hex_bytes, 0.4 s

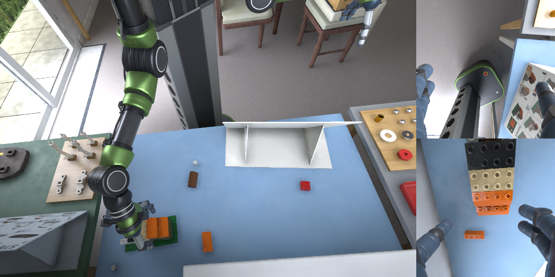R -255 711 112, 12 99 -3, -18 5 98, 84, tips 0 -51 145, 12 50 146, -12 50 146. L 463 535 737, 0 100 0, 4 0 -100, 126, tips 0 75 145, 12 -74 147, -12 -74 147. Base. Camera 863, -9 86 51, 99 10 0

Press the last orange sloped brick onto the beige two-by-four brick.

4DE75896B8927327EB53F8008008008008008008008008008037FD802800800800000800800800800800800800800800800800800
